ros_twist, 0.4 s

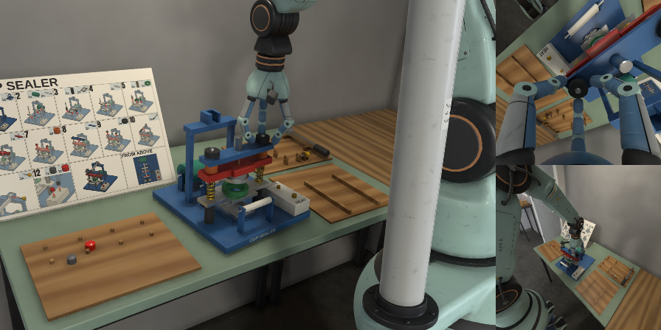R 407 30 194, 0 0 -100, 90 44 0, 42, tips 0 -29 146, 25 14 146, -25 14 146. Base. Camera -325 650 571, 71 -57 -43, -60 -80 7

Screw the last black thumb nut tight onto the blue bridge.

twist: {linear: {x: 0.000, y: 0.001, z: 0.000}, angular: {x: 0.00, y: 0.00, z: 1.93}}
gripper: {position: 0.042}
thumb: {thumb_x: 0.000, thumb_y: 0.000, thumb_z: 0.000}
index: {index_x: 0.000, index_y: 0.000, index_z: 0.000}
middle: {middle_x: 0.000, middle_y: 0.000, middle_z: 0.000}
cmd_vel: {linear: {x: 0.000, y: 0.000}, angular: {z: 0.000}}
